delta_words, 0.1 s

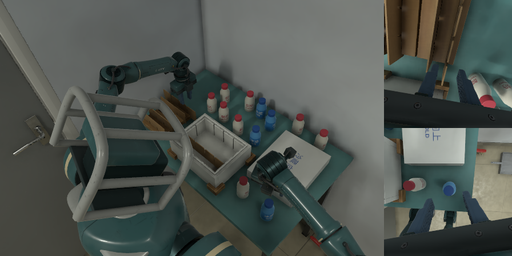R 169 889 487, 14 97 22, 85 0 -52, 52. L -119 987 1006, 0 100 0, 73 0 68, 34. Base. Camera 1883, -7 76 64, 100 9 0

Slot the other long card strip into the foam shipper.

R right 0 L left 7 down 5 away 7 tipaway 0 close 12 B500500500
